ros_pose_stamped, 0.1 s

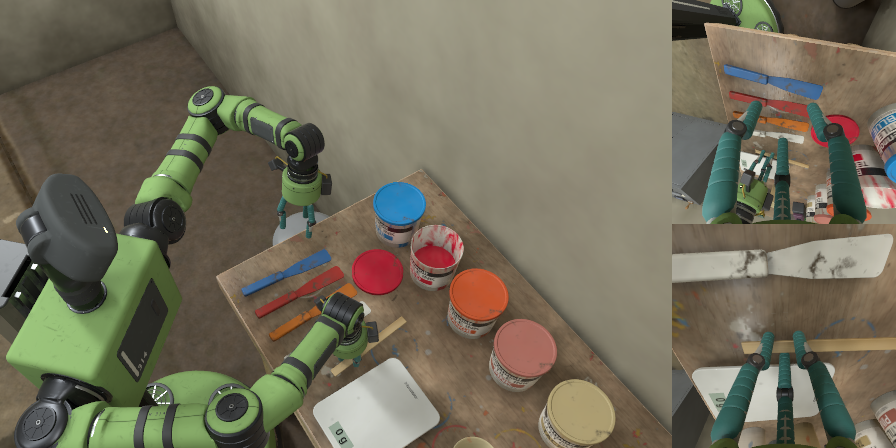R 489 122 33, 5 7 -100, 18 98 8, 27. L 322 358 151, -6 -19 -98, 16 97 -20, 59. Camera 596 -404 1295, -14 56 -82, 98 22 -2
right_pose: {position: {x: 0.4892, y: 0.1223, z: 0.0334}, orientation: {x: 0.092, y: 0.995, z: 0.039, w: 0.021}}
right_gripper: {position: 0.0265}
left_pose: {position: {x: 0.3218, y: 0.3577, z: 0.1513}, orientation: {x: -0.084, y: -0.991, z: 0.099, w: 0.023}}
left_gripper: {position: 0.0593}

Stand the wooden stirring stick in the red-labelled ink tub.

right_pose: {position: {x: 0.4873, y: 0.1202, z: 0.0484}, orientation: {x: 0.083, y: 0.993, z: 0.078, w: 0.040}}
right_gripper: {position: 0.0000}
left_pose: {position: {x: 0.3423, y: 0.3404, z: 0.1633}, orientation: {x: -0.097, y: -0.988, z: 0.117, w: 0.026}}
left_gripper: {position: 0.0588}
